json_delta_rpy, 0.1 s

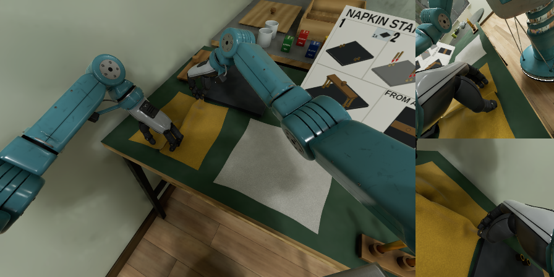R 697 -101 39, 0 1 -100, 67 74 1, 0, tips 15 41 123, 21 53 125, 4 52 124. L 530 39 26, 0 -1 -100, 49 87 0, 46, tips 15 -17 124, 21 -77 125, 4 -77 125. Base. Head -12 52. Camera 176 -16 472, 61 -13 -79, -21 -98 0

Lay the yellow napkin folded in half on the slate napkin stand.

{"left": {"position": {"x": -0.2, "y": -0.1, "z": -3.6}}}
